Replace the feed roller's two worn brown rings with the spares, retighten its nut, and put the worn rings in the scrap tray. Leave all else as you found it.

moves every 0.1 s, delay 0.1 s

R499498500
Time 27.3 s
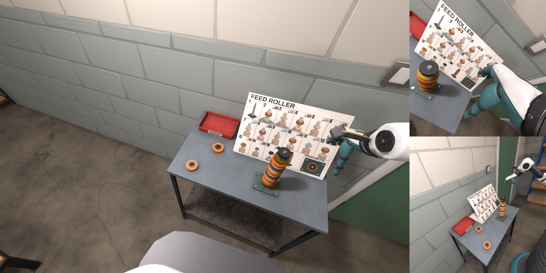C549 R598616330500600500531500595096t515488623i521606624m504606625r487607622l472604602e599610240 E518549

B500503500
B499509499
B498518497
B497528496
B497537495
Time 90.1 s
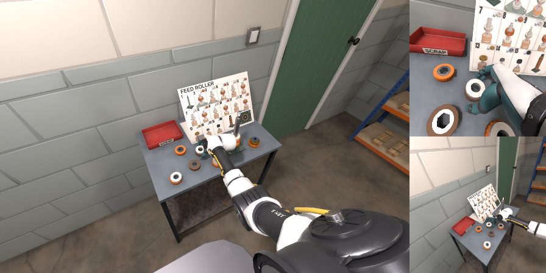C547 R495684398458591495489500599080t516499624i524593626m506595625r490541560l478541554e532623299 E474546

R499497499500499498500i500498500m500503500r500500502l501498504
R498496499501497495500t500502500m500495500
R497495499502495492500m500491501r500500502l501499503
R497494499502493489500m500492501r500500502
R497493499502492487500r500500502
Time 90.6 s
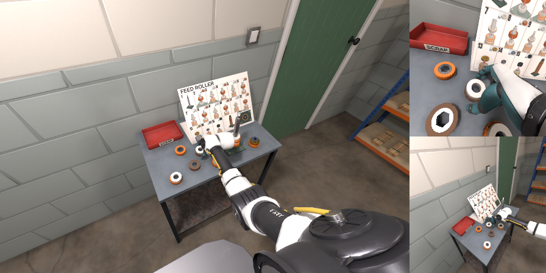C547 R494684398468594495483500599076t515502624i524591626m507593625r490541563l479539559e529622299 E474546

R497493499503492486500r500500502
R496494498504492486500
R496494498504491486500r500499501
R497494498504492488500r500499501
R497495498503494490500
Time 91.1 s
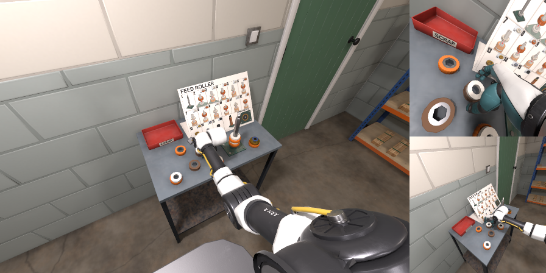C547 R494682398490599497470500595075t515502624i524591626m507592625r490541565l479539559e525622299 E474546

R498497498502496493500
R498497499502497495500t500503500i500501500m500499500
R499497499501498497500t500513500i500490500m500488500
R499496499501499498500t500513500
Rt500512500i500490499m500488500
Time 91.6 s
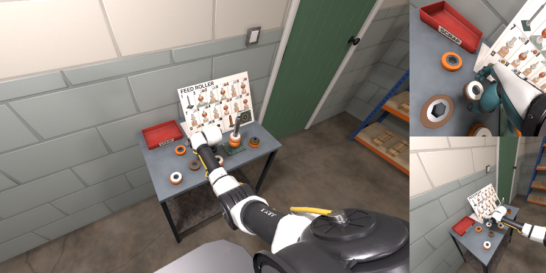C547 R494681398500600500464500593062t515509624i524586626m507585625r490540566l479539559e522621299 E474546

Rt500510500i500489500m500488500
Rt500499500i500499500m500499500
Rt500504500i499498500m500498499r500500499
Rt500511498i499497499m500496498r500500497l500500498
R500497498t501518497i499491499m499491498l501500497
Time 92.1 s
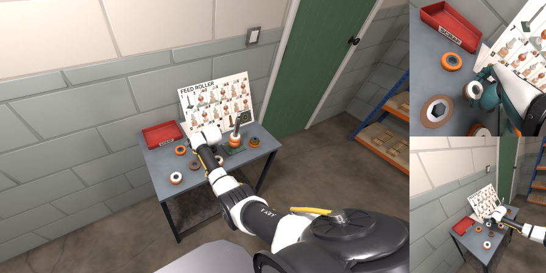C547 R494680398500600500464500593046t515517624i523578626m507577625r490540565l479539559e522621299 E474546

R500490498r500500497
R499483499500499500500i499491499m500489498r500500497l501501497
R497476501500495500500t501516497
R493473502500490500500r500500497l500500498
R487471505500487500500r500501497l500500498
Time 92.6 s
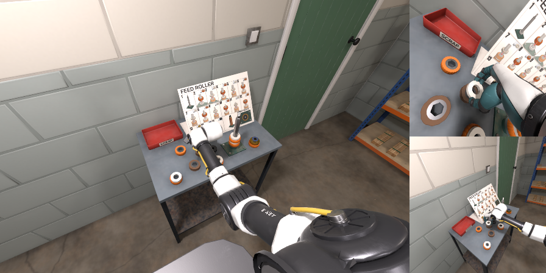C547 R492673398500600500458500591043t515518624i523576625m506576625r490540560l479540554e523621300 E474546

R481471508500486500500
R478477509500488500500r500501498l500501498
R477488509500490500500
R477500509500494500500r500501498
R478507509500497501500
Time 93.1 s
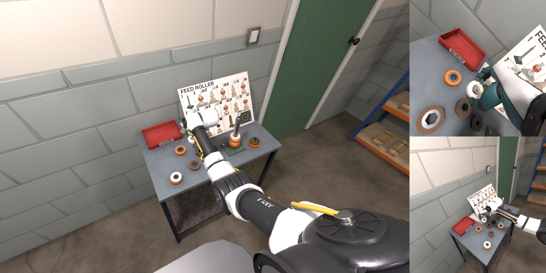C547 R482665403500600500441500581043t515518624i523576625m506576625r490541557l478541552e517613308 E474546

R482514507l500501499
R486516505
R491514502r499501499
R496509500
R499505499
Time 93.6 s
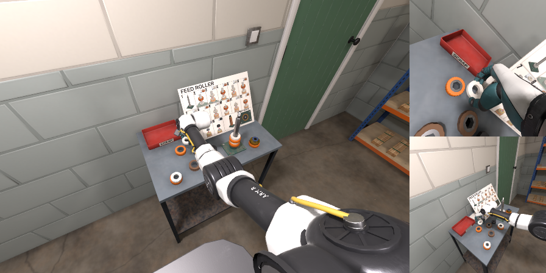C547 R476672406500600499441500581043t515518624i523575625m506576625r490542556l478542551e511606312 E474546

hold
hold
R499498499
hold
hold
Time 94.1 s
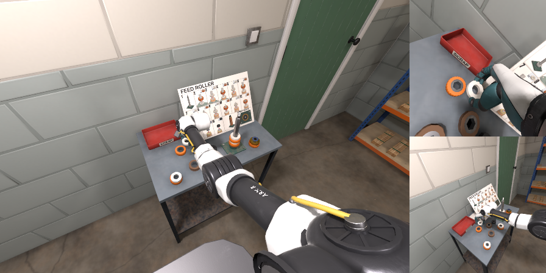C547 R476674406500600500441500581043t515518624i523575625m506576625r489542556l478542551e511605313 E474546

hold
R495498494
R489500489
R483503484
R481505483
R484508486
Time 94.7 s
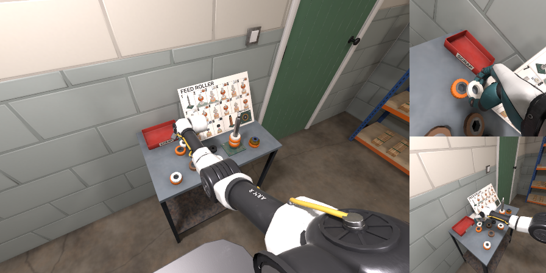C547 R472674403500600500441500581043t515518624i523575625m506576625r489542556l478542551e509608310 E474546

R489510489
R495510495
R498508497t500513498i500494499m500493498
R500504499t500504500i500498500m500497500
Rt500499500i500501500m500501500
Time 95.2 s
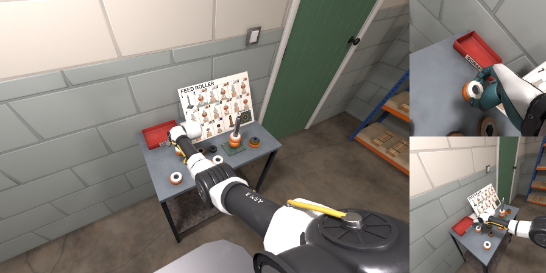C547 R467680399500600500441500581043t515518624i523576625m507576625r489542556l478542551e507608308 E474546

R500499499t500497500i500504500m500503500
Rt500496500i500506500m500506500
Rt500485500i500515500m500517500r500500503l501498502
Rt500487500m500517500r500499504l501497503
Ri500508500m500509500r500498507l501498505
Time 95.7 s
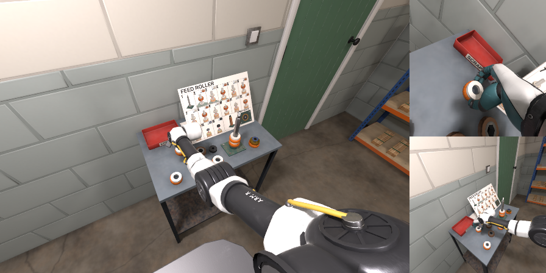C547 R467681399500600500441500581065t515507625i524587626m507587626r490542557l478541552e507608308 E474546

Rm500501500r500500504
R501495499r500500504l500500502
R504490501l500500502
R506487503499502502500t500501500r500500502
R506489502497505504500r500500502
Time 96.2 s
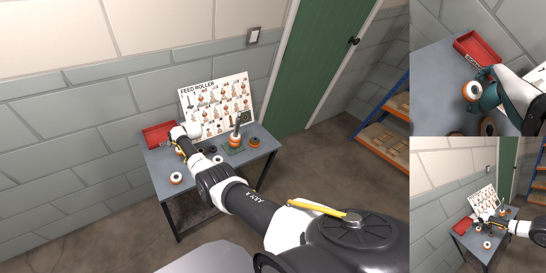C547 R468679399500600500441500581075t515502624i524591626m507592626r490541564l478539557e507608308 E474546

R505490502495508507500l501500502
R506489502494509510500r500499501
R508488503493510512500r500499501
R509489502493511513500
R511490501494511513500
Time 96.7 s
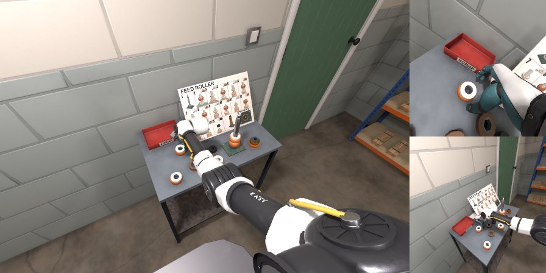C547 R471674401483598491454500589074t515502624i524591626m507592626r490540566l479539559e513610309 E474546

R511492499494511512500
R510494499495510511500
R508498499496508510500
R505502499498506507500
R502504498499504504500
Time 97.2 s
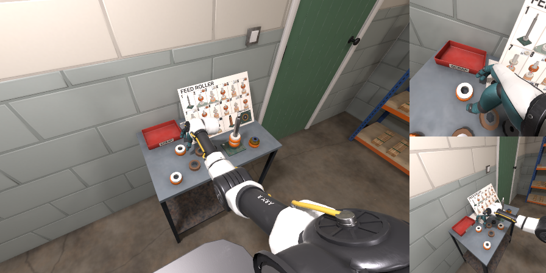C547 R475671401464592488468500595074t515502624i524591626m507592626r490540566l479539559e519614308 E474546

R500503498500502502500
R500501499500501501500
hold
hold
hold
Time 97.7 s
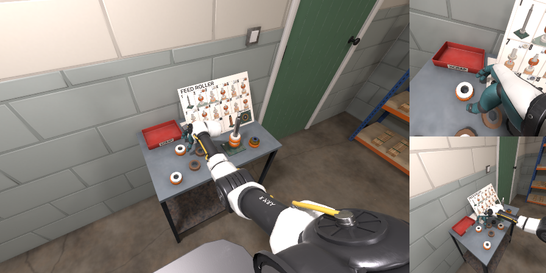C547 R476673401459591488472500596074t515502624i524591626m507592626r490540566l479539559e520615307 E474546

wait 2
R493500496500502500500
R486503495500504500500
R481508493500505500500
R481512493500505500500
R487516495500504500500
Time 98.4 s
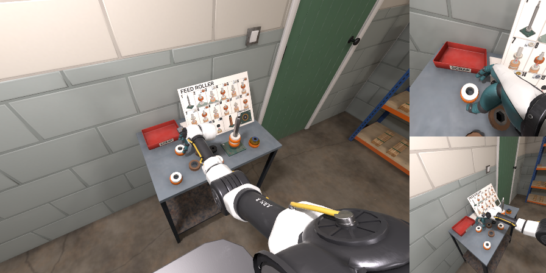C547 R470676400459591490477500597074t515502624i524591626m507592626r490540566l479539559e517615306 E474546

R493517497
R498514499501501500500
R499510498t500506500i500496500m500494500
R500504499t500512500i500490500m500488500
R499501498t500512500i500490500m500488500
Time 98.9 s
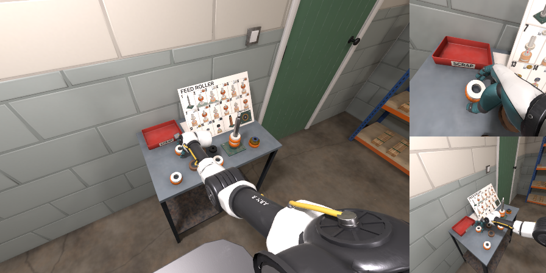C547 R468684399458591492480500598069t515505624i524589626m507589626r490540566l479539559e513612307 E474546

Rt500511500i500490500m500488500
Rt500498500i500489500m500489500
Rt500506500i500497500m500496499
Rt502525496i499491498m499489496r500500498l500501498
Rt503544488i498486497m499484494r500500497l500500497
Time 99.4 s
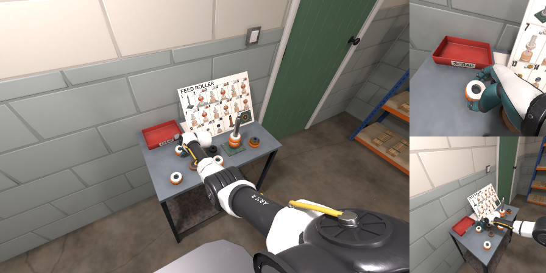C547 R468684399458591492480500598053t515510625i524577626m507578626r490540566l479539559e513612307 E474546

R500498499t504547485i498482496m499480493
R500497499t504547484i498478495m500476492r500500497l501501498
R501490500i498477495r500500497l501501498
R502480499500501500500l501501498
R507469500500503500500r500500497l500500498
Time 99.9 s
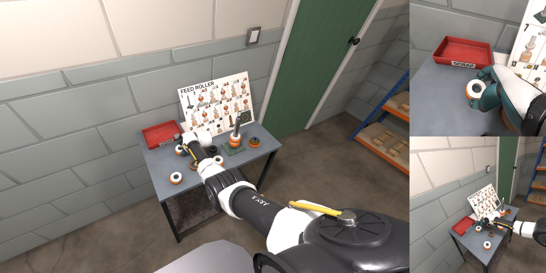C547 R468681399458591492481500598050t516514625i524578625m507579625r490540561l479540555e514614305 E474546

R515462499500505500500
R524456500500506500500r500501497l500500498
R531454500500506500500
R535453501500507500500
R537455501500507500500r500501498l500501499
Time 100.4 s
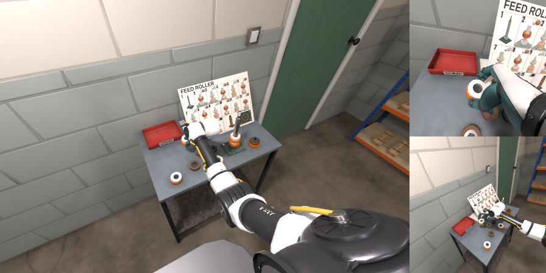C547 R480661400458591496491500600049t516514625i524577625m507579625r490541558l479540552e523621299 E474546

R538455501500507500500
R539456500500507500500
R540456501500507500500
R541459501499507500500r500501499l500501499
R543459501499507500500
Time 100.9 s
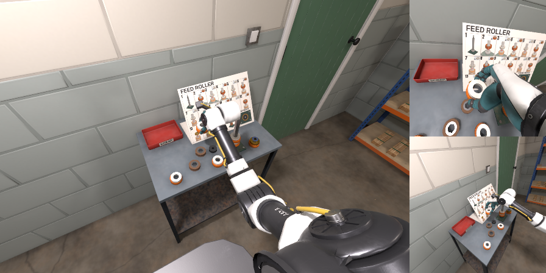C547 R500640401458591502504500600049t516514625i524577625m507579625r490542556l478541551e539622301 E474546

R544460501500507500500
R544463501500507500500
R546464501500507500500
R547468501500506500500
R548472500500506500500
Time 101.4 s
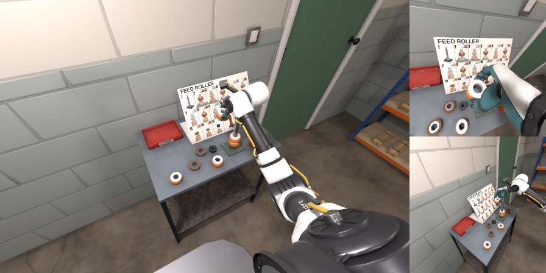C547 R524622402458590507516500599049t516514625i524577625m507579625r490543556l478542551e561614304 E474546

R548479500500507500500
R545485501500506500500
R538494501500505500500
R531500500500504499500
R521504499500503499500
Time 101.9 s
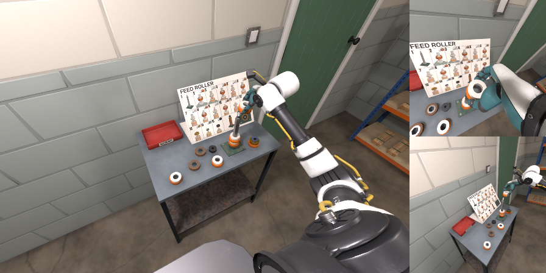C547 R545617403459591511526500597049t516514625i524577625m507579625r490543556l478542551e583602301 E474546

R514504499
R507502500500501500500
R503500500
hold
hold
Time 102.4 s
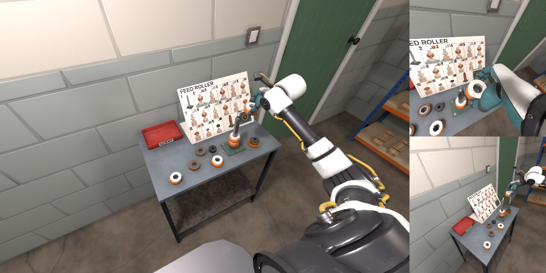C547 R549619403459591512528500596049t516514625i524577625m507579625r490543556l478542551e587600300 E474546

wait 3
R491498501
R483498503
R475498505
R474499506
R478502505
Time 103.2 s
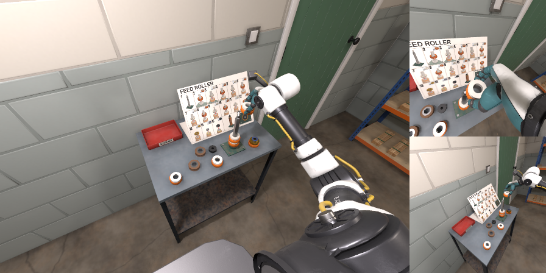C547 R542619405459591512528500596049t516514625i524577625m507579625r490543556l478542551e575607304 E474546

R485505503
R493511501
R498517499
R500521498
R500521498
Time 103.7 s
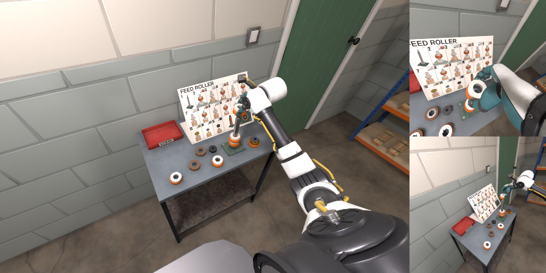C547 R537626407460591511528500596049t516514625i524577625m507579625r490543556l478542551e569611303 E474546

R499517498
R499512498
R499506499
hold
R499504498
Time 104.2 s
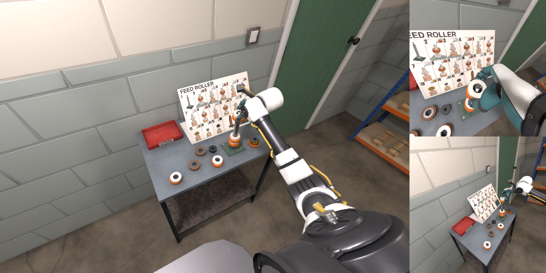C547 R537632407460591513528499596049t516514625i524577625m507579625r490543556l478542551e568613302 E474546

hold
hold
hold
hold
R498506498
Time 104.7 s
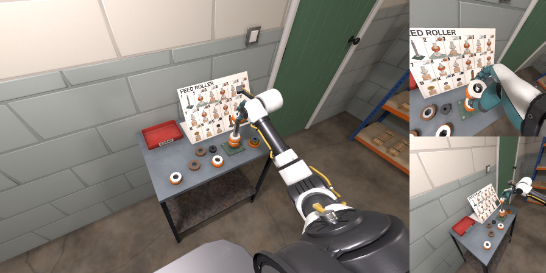C547 R537633407460591512528500596049t516514625i524577626m507579625r490543556l478542551e568613301 E474546

R498515498
R499526498
R499534498
R499538498
R499537498
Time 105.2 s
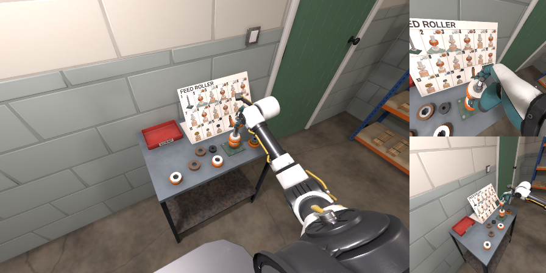C547 R537645407460591512528500596049t516514625i524577626m507579625r490543556l478542551e565617299 E474546

R499532497
R499527497
R499520498
R499515498t502535490i498483496m499481495
R499508498t500513498i499494499m500493499
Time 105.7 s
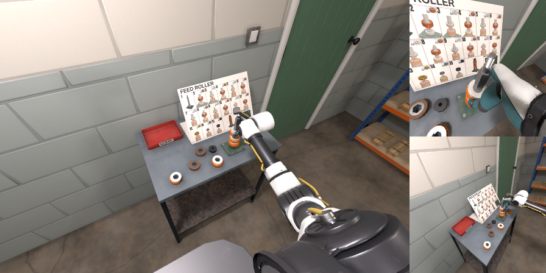C547 R537659407460591512528500596049t515514624i524577626m507579625r490543556l478542551e561620297 E474546

R499504498t500499500i500501500m500501500
Rt500497500i500503500m500503500
Rt500495500i500505500m500504500
Rt500484499i500516500m500515500r500500503l501498503
Rt500488500i500513500r500499503l501497505
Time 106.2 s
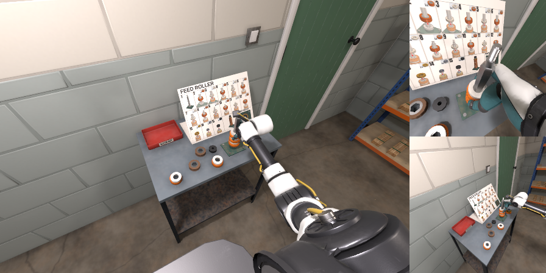C547 R537661407460591512528500596059t515510624i524582626m507584625r490543556l478542551e560620297 E474546

Rt500494500i500506500m500507500r500498507l500499503
Rt500501500m499498499r500499504l500499505
R502493498t500503500r500499503
R507486496m500498500r500500502l501499504
R513480491
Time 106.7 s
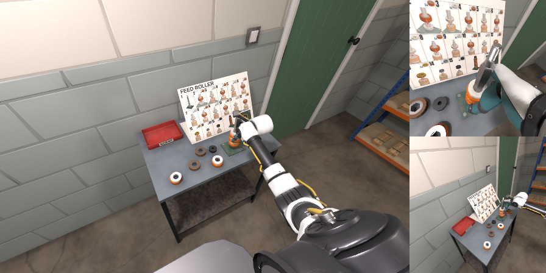C547 R538659407459591512528500596075t515502624i524592626m506592625r490541562l478539558e563619296 E474546

R518478485500501500500r500500502
R519481477r500500502
R515489470
R507500465
R497508463500501500500r500500501
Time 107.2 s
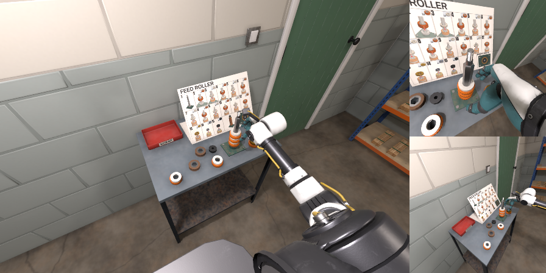C547 R546652397460591512529500596075t515502624i524592626m507592625r490541565l479539559e580615287 E474546

R485517464
R473523468500501501500
R465526475499501501500
R460527481499501500500
R462524489500501500500
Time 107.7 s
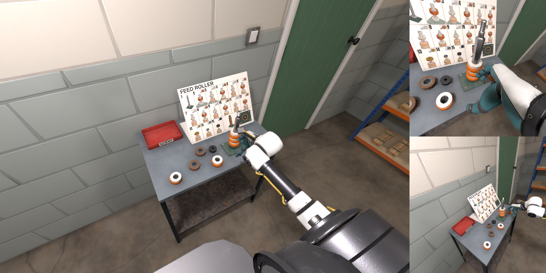C547 R535663381459590513531500595075t515502624i524592626m507592625r490541566l479539559e571626274 E474546

R467521494
R476517497
R485514498
R494509499
R498504499
